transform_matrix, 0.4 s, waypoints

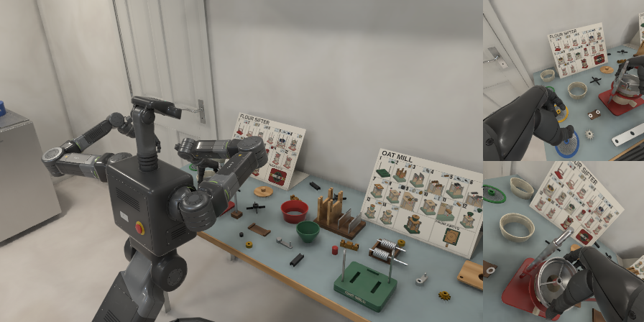R 378 146 129, -2 -1 -100, 100 -3 -2, 96, tips 15 -13 122, 21 103 125, 4 102 126, -13 97 122, -28 98 106. L 297 442 213, 0 -47 -88, -100 0 0, 21, tips 15 -22 124, 16 -73 125, 6 -43 75, -10 -40 66, -22 -39 60. Base. Camera -560 -1044 991, 61 64 -46, 70 -71 -6
right matrix: 0.034 0.999 -0.017 0.378 0.999 -0.034 -0.011 0.146 -0.012 -0.016 -1.000 0.129; gripper: 0.096; thumb: 0.015 -0.013 0.122; index: 0.021 0.103 0.125; middle: 0.004 0.102 0.126; ring: -0.013 0.097 0.122; little: -0.028 0.098 0.106
left matrix: -0.003 -1.000 -0.003 0.297 -0.883 0.004 -0.470 0.442 0.470 0.001 -0.883 0.213; gripper: 0.021; thumb: 0.015 -0.022 0.124; index: 0.016 -0.073 0.125; middle: 0.006 -0.043 0.075; ring: -0.010 -0.040 0.066; little: -0.022 -0.039 0.060
base: 0.000 0.000 0.000

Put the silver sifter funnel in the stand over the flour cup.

right matrix: 0.034 0.999 -0.017 0.378 0.999 -0.035 -0.011 0.146 -0.011 -0.017 -1.000 0.127; gripper: 0.086; thumb: 0.014 0.005 0.128; index: 0.020 0.096 0.127; middle: 0.005 0.094 0.127; ring: -0.013 0.095 0.122
left matrix: -0.004 -1.000 -0.002 0.297 -0.883 0.004 -0.469 0.441 0.469 0.000 -0.883 0.213; gripper: 0.022; middle: 0.006 -0.044 0.074; ring: -0.010 -0.039 0.066; little: -0.021 -0.039 0.060
